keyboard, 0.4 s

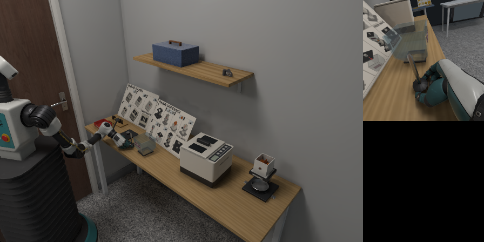R -371 1030 1540, 64 70 31, 44 0 -90, 19, tips 15 23 124, 14 70 125, 6 43 69, -10 40 61, -21 40 55. Base. Camera 1804, 0 48 88, 100 0 0

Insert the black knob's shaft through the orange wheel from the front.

> r12 x15 middle 0 0 -3 ring 0 1 -3 little -1 1 -3
